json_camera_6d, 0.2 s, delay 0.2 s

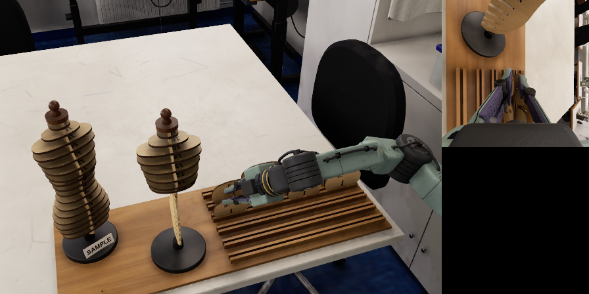R 28 115 1114, -55 27 79, -24 -96 16, 12. Base. Camera 950, 0 -78 -62
{"arm": {"position": [0.028, 0.115, 1.114], "rotation": [-0.802, 0.099, -0.589, -0.236, -0.958, 0.161], "gripper": 0.012}, "base": [0.000, 0.000, 0.000]}

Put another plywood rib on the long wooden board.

{"arm": {"position": [0.012, 0.121, 1.070], "rotation": [-0.777, 0.212, -0.593, -0.171, -0.977, -0.126], "gripper": 0.012}, "base": [0.000, 0.000, 0.000]}
